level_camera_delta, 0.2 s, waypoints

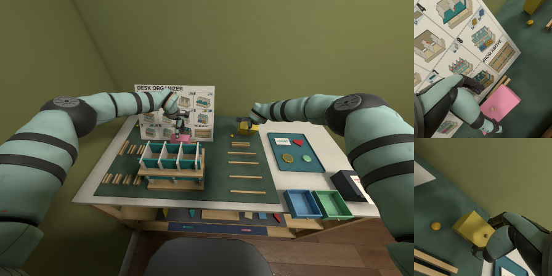R 225 514 544, 1 100 0, 26 -1 96, 23, tips 13 23 103, 18 58 104, 3 57 104. L -137 490 485, -4 92 -39, -11 -39 -91, 70, tips 12 2 104, 18 -81 105, 3 -81 105. Base. Camera 1414, 0 74 68, 100 0 0

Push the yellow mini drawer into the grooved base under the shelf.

R500498500500500500493t500504499i500497500m500498500 L500500500500500500501t500499500i500500500m500500500 B500500500
